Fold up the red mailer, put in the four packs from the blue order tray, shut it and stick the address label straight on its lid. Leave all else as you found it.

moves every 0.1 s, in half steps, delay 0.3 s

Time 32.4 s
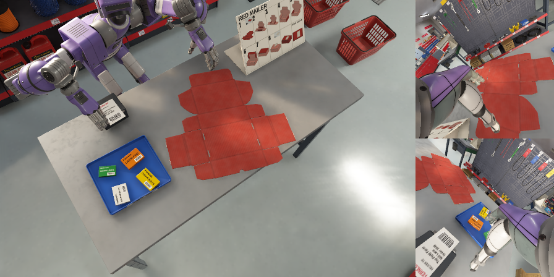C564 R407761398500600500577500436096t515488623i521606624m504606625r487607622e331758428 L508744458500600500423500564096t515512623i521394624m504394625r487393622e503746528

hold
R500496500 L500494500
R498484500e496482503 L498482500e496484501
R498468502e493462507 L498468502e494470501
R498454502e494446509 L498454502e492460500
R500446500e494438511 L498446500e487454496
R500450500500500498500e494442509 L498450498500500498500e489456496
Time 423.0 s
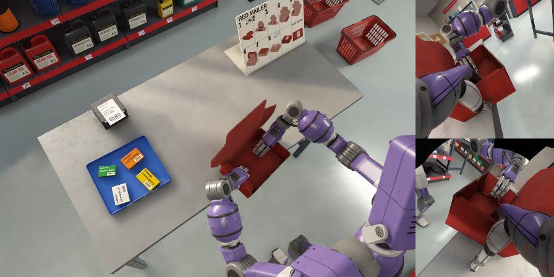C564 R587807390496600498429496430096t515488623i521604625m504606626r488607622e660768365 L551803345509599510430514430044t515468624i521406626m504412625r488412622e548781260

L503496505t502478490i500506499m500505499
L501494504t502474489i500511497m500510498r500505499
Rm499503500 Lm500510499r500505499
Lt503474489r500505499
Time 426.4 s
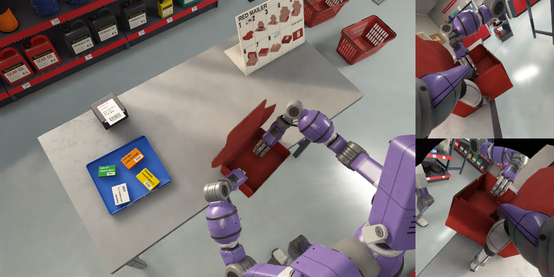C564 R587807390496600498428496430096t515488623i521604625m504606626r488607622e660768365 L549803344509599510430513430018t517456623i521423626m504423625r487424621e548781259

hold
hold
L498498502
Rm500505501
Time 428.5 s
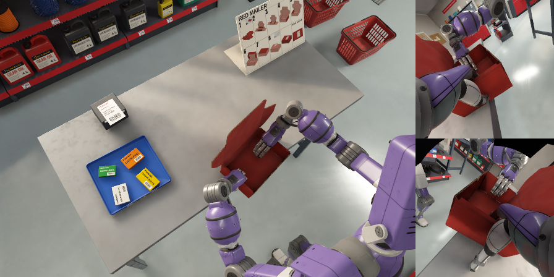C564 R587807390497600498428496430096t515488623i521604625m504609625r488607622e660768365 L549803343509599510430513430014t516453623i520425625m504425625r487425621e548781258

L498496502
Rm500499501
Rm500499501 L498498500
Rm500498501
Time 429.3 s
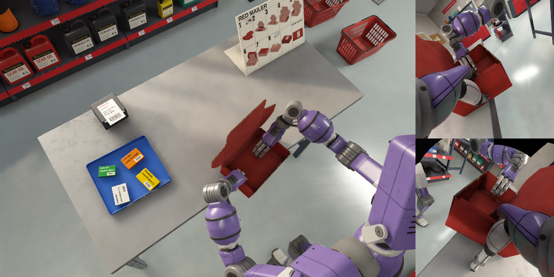C564 R587807390497600498428496430096t515488623i521604625m504608624r488607622e660768365 L549803343509599510430514430012t517452623i521425625m504425625r487426621e548781258

L498498500r500505499
Rm500496502
Rm500496503 L496498501t502473486i500512498m500512497
L496498499
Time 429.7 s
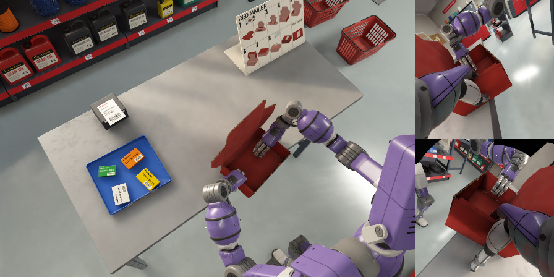C564 R587807390497600498428496430096t515488623i521604625m504608624r488607622e660768365 L549803343509599510430514430012t517452623i521425625m504425625r487426621e547781258

R504520497m500495503
Lt503474486m500512497
hold
hold
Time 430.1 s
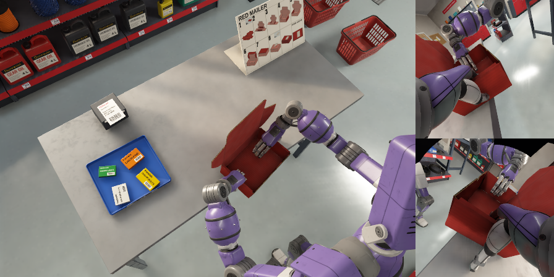C564 R587807390496600498428496430096t515488623i521604625m504608625r488607622e660768365 L548803342509599510430514430009t516450623i521426625m504426625r487426621e547781258

Rm500495502 L498498500t503474486i500511497m501512496r501505499
Rm500494502
L498496498
hold
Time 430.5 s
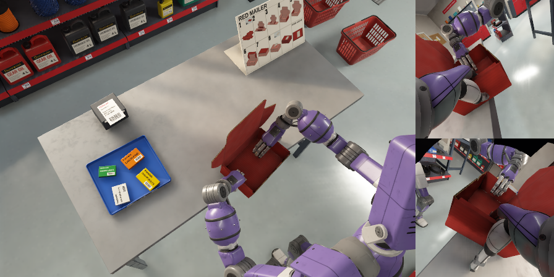C564 R587807390496600498428496430096t515488623i521604625m504608625r488607622e660768365 L548803342509599510430514430007t516449623i521427625m504427625r487427621e547781258

Lt502475486r500504500
Lm500511497
hold
Rm499494502 Lr500505499
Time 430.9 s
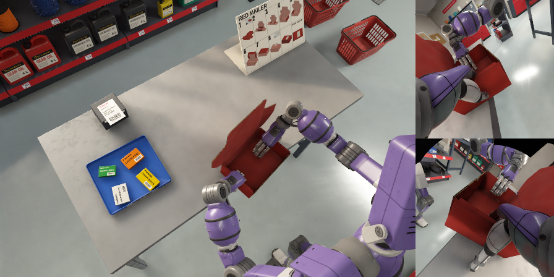C564 R587807390496600498428496430096t515488623i521604625m504607625r488607622e660768365 L548803342509599510430513430004t517448622i521429624m504429625r488428621e547781258

hold
Rm500493502
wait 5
Rm500493503
hold
hold
hold
Rm500492502
L500494502
L500492502t503475486i499509498r500506498
hold
hold
hold
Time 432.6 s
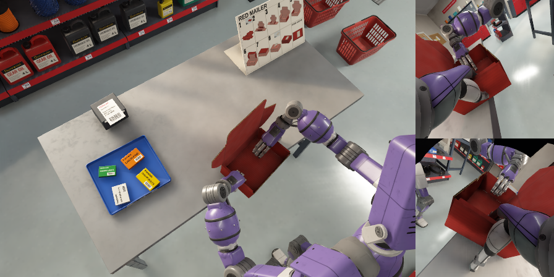C564 R587807389496600498428496430096t515487623i521604625m504607625r488607622e660768365 L548803342509599509430513430004t516448622i521429624m504429625r487429621e547781258

Rm500492503 L498500500
L498506500
L500512500
L500512502
L500518502
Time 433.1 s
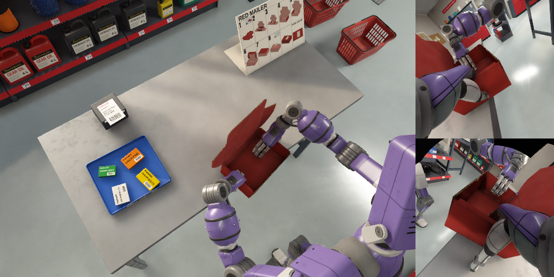C564 R587807389496600498429496430096t515487623i521604625m504607625r488607622e660768365 L548803342509599509430513430004t516448623i520429624m504429625r487429621e547781258

L500520502
L500518500
hold
L500516502
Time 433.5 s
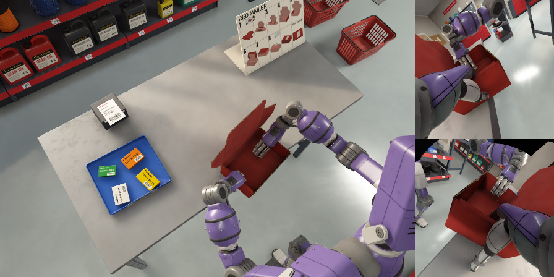C564 R587807389496600498428496430096t515488623i521604625m503606626r488607622e660768365 L548804342510599511430514430004t516447622i520429624m504429625r487429621e547781257

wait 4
Rm501493502
hold
hold
hold
R506516501t500504501i500496501m501493501r500496500 L500514502i500508499
R509512502t500509501i500490500m501490500r500490500
R513504505506498491500t500512501i500490500m501487500r500489500
R518496507506496491500t500514500i500492499r500489500 L500512500
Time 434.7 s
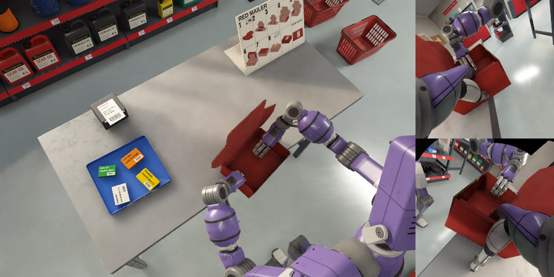C564 R587807389496600498428496430096t515488623i521604625m503606625r488607622e660768365 L548804342510599511430515430004t516447622i520429624m504429625r487429621e547781257

R518490507504496491500t500513500i500490500m500486501r500489500 L500510500
R514486507503496493500t500513500i500488500m500487500r500489500 L500510502
R509486506t500514500i500488500m500488500r500489500 L500508500
R507490505502498498500t500512500i500488500m500488500r500489500 Lt501475486i501512498
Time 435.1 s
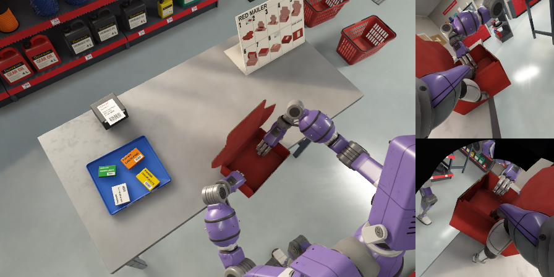C564 R590806390500600500429500429076t515503624i521592625m504595625r488593622e661768366 L548804342510599511430514430004t516447622i520428625m504429625r487429621e547781257

R505494503502498500500t500503500i500495500m500488500r500489500 L502508500
Rt500502500i500495500m500495500r500495500
Rt500502500i500497500m500495500r500496500
Ri500497500
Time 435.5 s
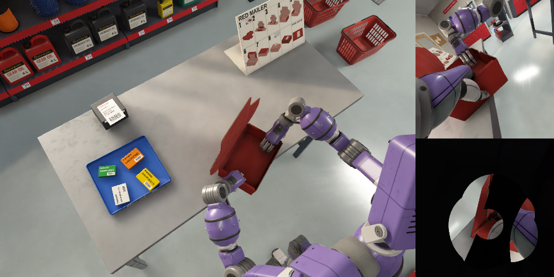C564 R592804391502600502431503428044t515518624i521577625m504579625r488578622e662766367 L548804342510599510430514430003t518446622i521427625m504430625r487433620e547781257

Rt500505500i500497500 Lt499476486m501510496
Rt501516497i500490498m500495499
Rt500501500i501500500m500500501
R500504500i500503500m500501500
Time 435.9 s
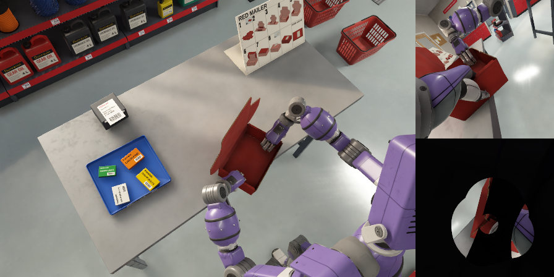C564 R592803391502600502431503428038t515520624i521573625m504573625r488573622e662766367 L548804342509599510430514430003t518446622i521427625m504430625r487433620e547781257

Rt499492501
hold
hold
hold
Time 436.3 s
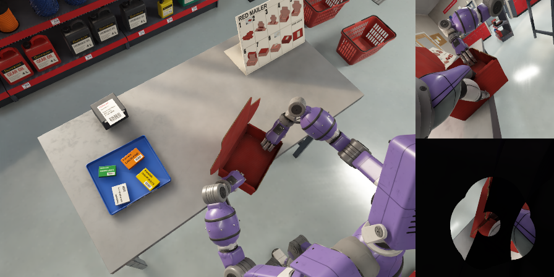C564 R592804391502600502431503428033t515523624i521571625m504572625r488573622e662766367 L548804342509599510430514429003t518446622i521427625m504430625r487433620e547781257

Rt500505500i500496500m500495500r500494500
hold
Ri500496500m500495500r500494500 Lt498476486
Rt500504500i500496500m500495500r500494500
Ri500496500m500495500r500494500
Rt500503500i500496500m500495500r500494500
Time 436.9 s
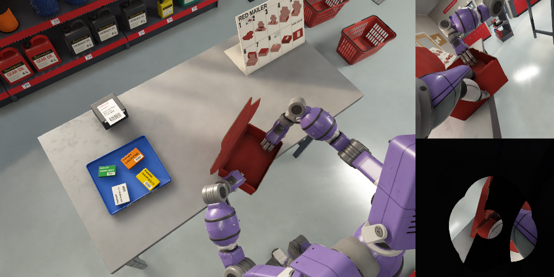C564 R592804391502600502431503428029t515525624i521569625m504569625r488568622e662766367 L548804342509599510430514429003t518446622i521427625m504430625r487433620e547781257

Rt500504500i500496500m500495500r500499499
Rt500504500i500496500m500495500
Rt500504500i500496500m500495500
Rt500504500i500496500m500495500
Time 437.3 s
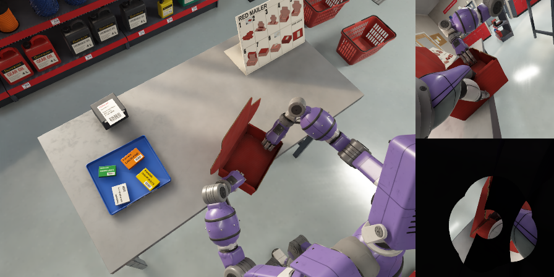C564 R592804391502600502431503428020t515528624i521565625m504563625r488562622e662766367 L548804342509599510430514429003t518446622i521427625m504430625r487433620e547781257

Rt500504500i500496500m500500499 Lt497476486
Rt500499500i500496500m500501499
Rt500499500i500496500
Ri500496500
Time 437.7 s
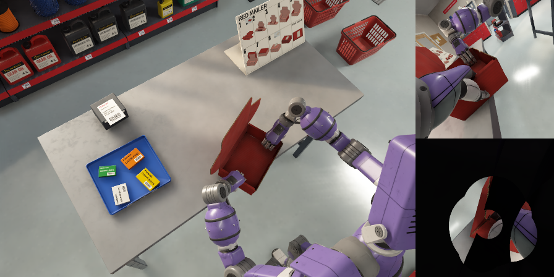C564 R592804391502600502431503428011t515533624i521560625m504558626r488562621e662766367 L548804342510599510430514430003t518446622i521427625m504430625r487433620e547781257

Ri500495500
Rt500505499i500498499m500499500
Rt501515495i499493496m500496498r500499500
Rt501515495i499493496
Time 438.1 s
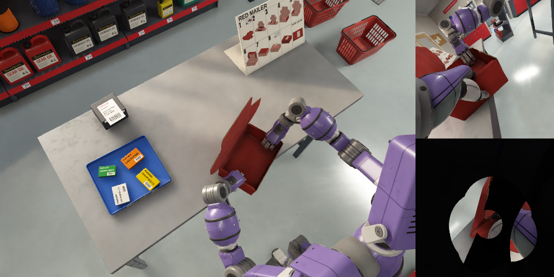C564 R592804391502600502431503428010t515533624i521555625m504559625r488563621e662766367 L548804342510599510430514429003t518446622i521427625m504430625r487433620e547781257

Rt502515495i500492497r500498500
Rt503517494i500490496m501495498r500497499
Rt503520492i499488495m501494498
R498500500t503523490i499486494m500493497r500496499
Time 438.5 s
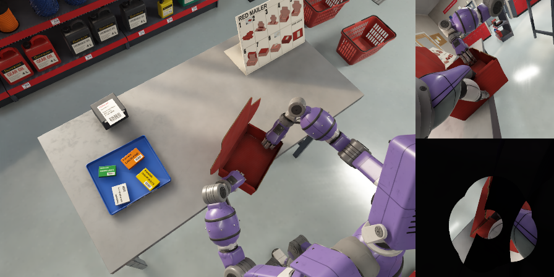C564 R592804391502600502431503428006t515536624i521554625m504559625r488562622e662766367 L548804342510599510430514429003t518446622i521427625m504430625r487433620e547781257

R500500500t504526489i499485493m500493497
R505502497500502500500t504528487i499483492m500492496r501496499 L503506504
R511502494500504500500r501495498 L504506507498504500500t496476486r501502500
R519502492498506500500 L505504513500506500500
R520500490498508500500i497484493m501493497 L505504515500506500500
R522500489498508500500 L505502517500506500500
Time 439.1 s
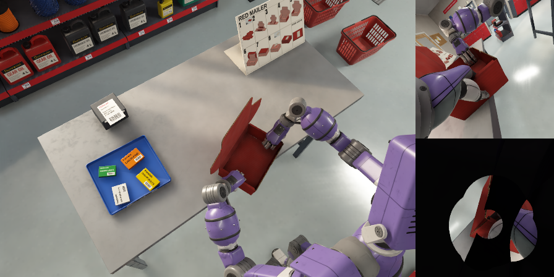C564 R593804391502600502431503428004t515536624i522553625m504558624r488561621e663766367 L548804343510599510430514430003t517447622i521427625m504430625r487433620e547781258

R522500487498508500500 L505502517500508500500
R522502489498508502500t507529486i503483492r500498499 L506502519500508500500
R520502490498506502500 L507502517500506500500
R522502487498506500500 L507500517500506500500t497474485i500510498
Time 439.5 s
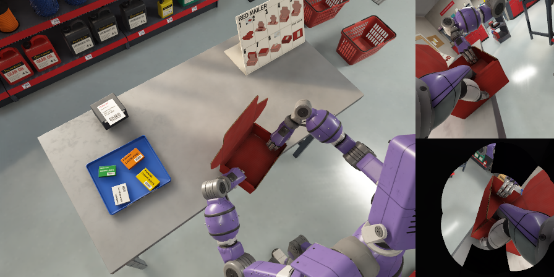C564 R597804389502600502427502432004t513536623i516554625m504557624r488559621e668769366 L548803346510599509427514433003t517447623i521428625m504430625r488432621e547780261

R522500487498508500500 L505498517500506500500
R522500487498508500500 L506498519500506500500
R522500487498506500500 L506498519500508500500
R522500489500506500500 L505500517500508500500
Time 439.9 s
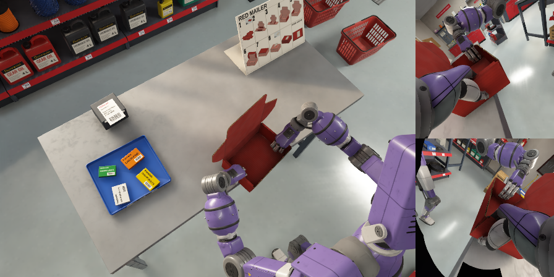C564 R602804387501600501424501435004t517536624i524553625m505556624r488559620e674771364 L549803349510599509424513437003t516447623i521428625m504430625r488431621e546779265

R522502489500506500500t501528487m500495498 L505498515
R519502492498504500500 L504500511500504500500
R513502495498502500500 L502498508
Lt500474485i500508498m500512496
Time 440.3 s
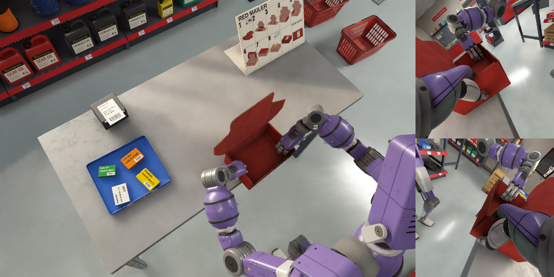C564 R607804385501600501420501440004t518536623i524554625m505556624r488558620e681772362 L550803353511599508421513441004t515447623i521428625m505429625r488429621e546777270

R502500500500500500500
hold
hold
B501501500
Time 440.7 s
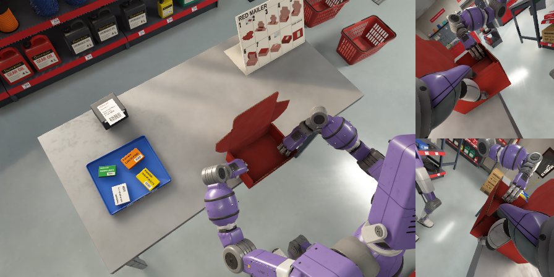C564 R609804384500600499419500441004t518537623i524555625m505556624r488558620e684773361 L550803354511599507419513442004t515447622i521428625m504429625r488428622e546776273

B506505500
B514512500
B522519500
Lt501475486r500507498 B528525500
B533529500
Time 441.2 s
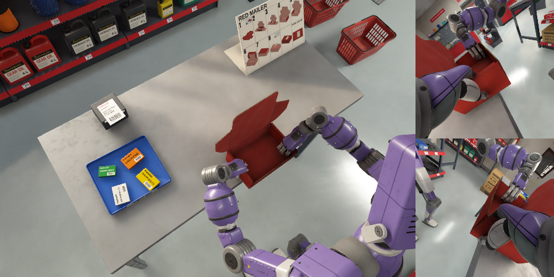C564 R608804384500600500419500441004t518537623i524555625m505556624r488558620e683773361 L550802354511599507419513442004t515447622i521428625m504428625r488428622e545776273

Ri495481491 B537532500
B540535501
L498502500 B541536501
B540535500
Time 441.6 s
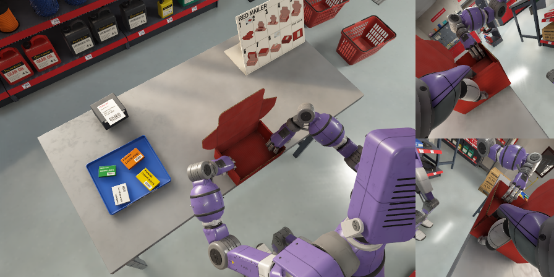C564 R594804388500600500419500441004t518537623i524555625m505556624r488558620e669773364 L535803357511599507419513442004t515447622i521428625m504428625r487428622e531776276

B538533500
B535530500
B530525500
Lt502475485 B523520500
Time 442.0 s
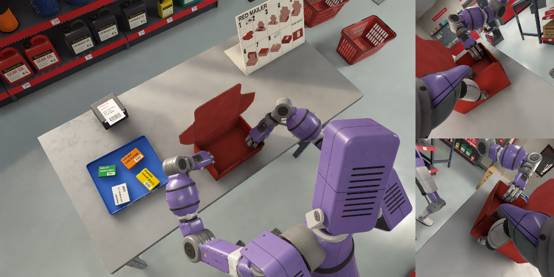C564 R571804393500600499419500441004t518537623i524555625m505556624r488558620e646773369 L513803362511599507420513442004t515447622i521428625m504428625r487428621e509776281

B516515500
B509508500
hold
hold
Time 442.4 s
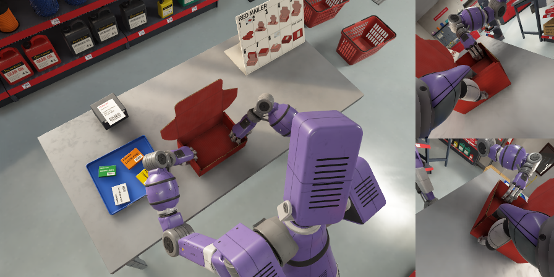C564 R554804397500600499419500441004t518537623i524555625m505556624r488558620e630773374 L496803367511599507420513442004t515447622i521428625m504428625r487428621e492776285

Rt500527488i496480490
hold
hold
Rt501524490i500482492m500496498r500500501
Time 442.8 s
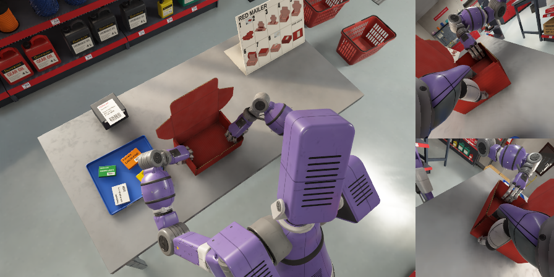C564 R552804398500600499419500441004t517537623i524555625m505556624r488558620e627773374 L493803367511599507420513442004t516447622i521428625m504428625r487428621e489776286

Rt501518493i501486494m500498499r500501501
hold
Rt501521491i498483492m500496498r500499500
Rt501524489i498482491m500495498 Lt503475486i499509499
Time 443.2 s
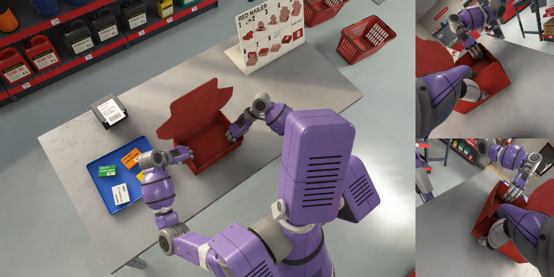C564 R552804398500600499419500441004t515537623i520555625m504556624r488558620e627773374 L493803367511599507420513442004t516447622i521428625m504428625r487428621e489776286

Rt501527487i497480490r500498499 L500500500500500500500
Ri494480490 L500502500
R502502500
R500504500t501524490i497481492r500499500 L500504500
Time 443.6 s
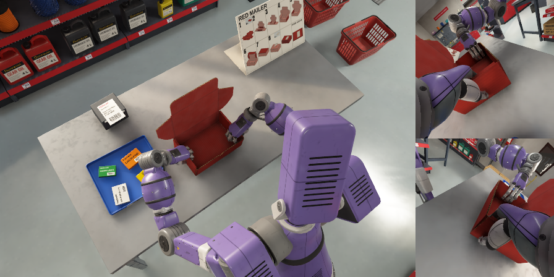C564 R552804398500600500419500441004t517537623i525555625m504556624r488558621e627773374 L493803367511599507420513442004t516447622i521428625m504428625r487428621e489776286

Rt501517493i498485493m501497498r500500501
R500504500t500519492i496483492 L500504500
Rt500523490i494481490m500496498r500498500 L500504500
R500502500t502526489r500497499
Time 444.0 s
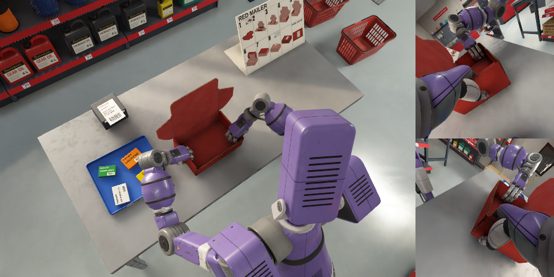C564 R552805398500600500419500441004t516537623i524555625m504556624r488557620e627773374 L493803367511599507419513443004t516447622i521428625m504429625r487428621e489776286

R500500500t503527488i497480490m500495498 L500500500500500500500
Rr500497499
hold
hold
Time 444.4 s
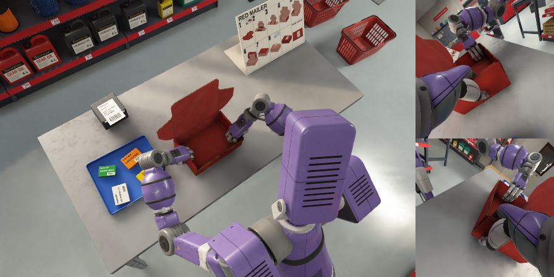C564 R552805398500600500419500441004t514537623i520555625m504556624r488557621e627773374 L493803367511599507419513443004t516447622i521428625m504429625r487428621e489777286

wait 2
Rt502518493i498487495m500497499r500498499 L500500500500498500500t502483492i500506499m500508498r500504499
Rt500504499i500497499m500499500r500499500 Lt500496499i500501500m500502500r500501500
Rt500499500i500501500m500501500r500501500 Lt500501500i500499500m500499500r500499500
Rt500499500i501501500m500501500r500502500 Lt500501500i500498500m500499500r500498500
Rt500499500i500502500m500502500r500502500 Lt499504500i500498500m500498500r500498500
Rt500498500i500502500m500503500r500503500 Lt499504500i500498500m500498500r500498500
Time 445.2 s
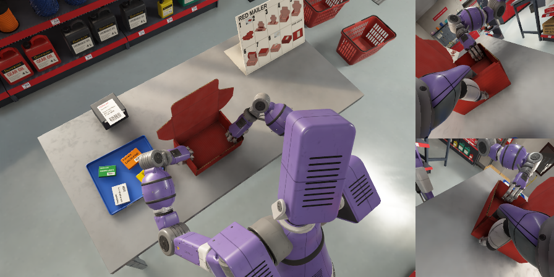C564 R552805398500600500419500441004t514536623i521555625m505556624r487557621e627773374 L493803367511599507419513443004t516447623i521428625m504428625r487428621e489777286

Rt500493500i500508500m500507500r500507500 Lt500511499i500493500m500494500r500494500
Rt501488501i500513500m500513501r500510500 Lt500519500i500488500m500489500r500488500
Rt501484501i500517500m500514501r500515500 Lt500525501i500485500m500485500r500485500
Rt501483500i500518500m500515501r500517501 Lt499530502i500484500m500483500r500483500
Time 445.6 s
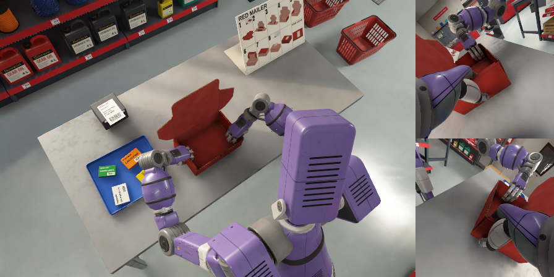C564 R552805398500600500419500441010t514534624i522558625m504559624r487559621e627773374 L493803367511599507419513442011t515451623i521425626m504426626r487426621e489777286

Rt500488500m500512500 Lt500527501i500487500m500483499r501486500
Ri499506500r500508500 Lt500518500i500492500m500490499r501490500
Lm500497500r500496500
Li500501500m500502500r500501500
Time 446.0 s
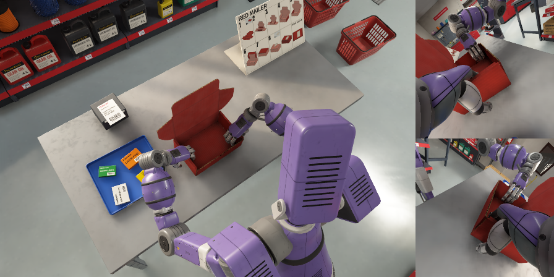C564 R552805398500600500419500441043t515517625i522576626m504575625r487576622e627773374 L493803367511599507419513442054t515478624i521408626m504409626r487409622e489777286

Li500504500m500504500r500503500
Lt500501500i500504500m500505500r500504500
Li500504499m500505500r500504500
Li500504499m500504500r500504500
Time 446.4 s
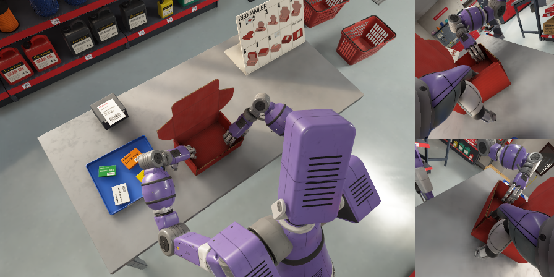C564 R552805398500600500419500441057t515511625i521582626m504583625r487584622e627773374 L493803367511599507419513442080t515495624i521400626m504401625r488400622e489777286

Li500504500m500504500r500504500
Li500504500m500504500r500504500
Lr500503500
hold
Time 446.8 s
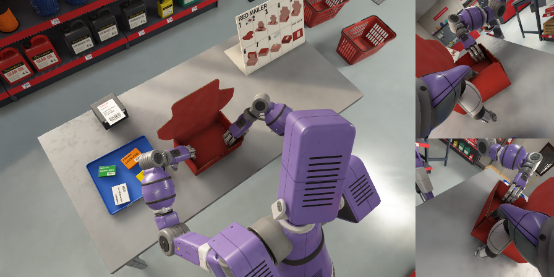C564 R552805398500600500419500441057t515511625i521582626m504583625r487584622e627773374 L493803367511599507419513442074t515496624i521407625m504407625r488405622e489777286

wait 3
L500502500
R500498500
hold
L500502500
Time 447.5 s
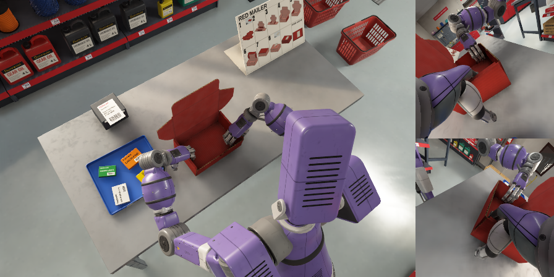C564 R552805398500600500419500441057t515511625i521582626m504583625r487584622e627773374 L493803367511599507419513442071t515496624i521411625m504410625r488409622e489777286

hold
hold
R500494500 L500488500
R500488500 L500472500500498500500
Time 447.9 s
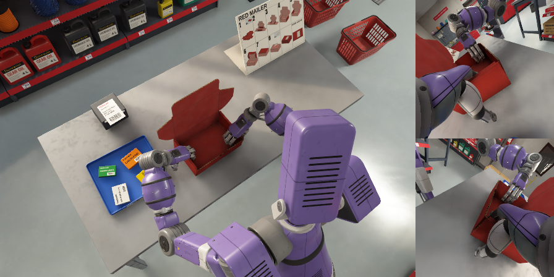C564 R552805398500600500419500441057t515511625i521582626m504583625r487584622e627773374 L493804367511599507419513442071t515496624i521411625m504410625r488409622e489777286

R498482500 L498458500500496500500
R498476500 L498448500498496500500
R498474500500498500500 L498444498
R498474502 L496442499498496502500
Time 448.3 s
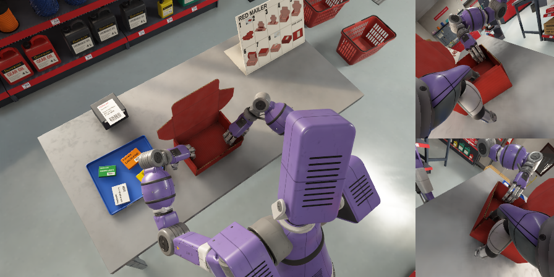C564 R552803398500600500419500441057t515511625i521582626m504583625r487584622e627773374 L493800367511599508420513441071t515496624i521411625m504410625r488409622e489776286

R498474502 L491446496498496502500
R498474502 L486450493498496502500
R497474505 L473464487498494502500
R497474507 L458482482498492502500
